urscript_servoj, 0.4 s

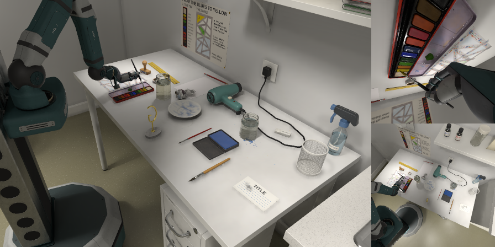R joints -39 39 138 -62 -127, 486 293 69, 99 17 -1, -13 71 -69, 3, tips 15 37 124, 24 54 126, 7 55 125. Torso joints 528. Base. Camera 255 -1044 717, 28 76 -58, 94 -34 1
servoj([-0.6721, 0.6747, 2.4043, -1.0747, -2.2206])
rq_move(248)
set_thumb([0.015, 0.037, 0.124])
set_index([0.024, 0.054, 0.126])
set_middle([0.007, 0.055, 0.125])
set_torso([0.528])
set_base([0.000, 0.000, 0.0000])

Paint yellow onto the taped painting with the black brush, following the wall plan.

servoj([-0.6969, 0.6805, 2.3922, -1.0685, -2.2199])
rq_move(255)
set_thumb([0.018, 0.052, 0.119])
set_index([0.022, 0.047, 0.122])
set_middle([0.006, 0.048, 0.122])
set_base([0.000, 0.000, -0.0002])
